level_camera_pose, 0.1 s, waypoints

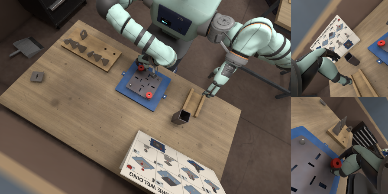R 54 626 364, 0 100 0, -81 0 59, 19, tips 14 18 104, 12 63 105, 6 37 59. L 302 447 200, 0 100 0, 38 0 93, 68, tips 13 1 104, 17 -79 105, 3 -80 105. Base. Camera 690, 11 95 30, 99 -12 0
R514657341500600500419500559019t500500500i500500500m500500500 L575612300500600500538500593068t500500500i500500500m500500500 B500500500

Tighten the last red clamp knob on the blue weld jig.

R514656341500600499419500559019t484501500i514499500 L575612300500600500537500593068m500499500
